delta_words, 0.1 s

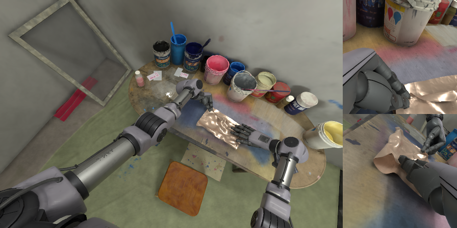R 409 764 178, -12 99 11, -74 -16 65, 30, tips 56 104 75, 30 144 97, 5 154 102, -20 145 97, -45 124 84. L 230 721 373, 43 69 -58, -65 -20 -73, 0, tips 14 -39 126, 21 -49 125, 5 -45 125, -12 -43 56, -28 -40 51. Base. Camera 1248, 0 91 42, 100 0 0

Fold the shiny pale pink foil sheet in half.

R right 7 down 11 near 7 tipaway 0 open 1t500500500i500500500m500499501r500500500l500500500 L right 0t502485495i499508497m500504498r500500500l500500500 B500500500
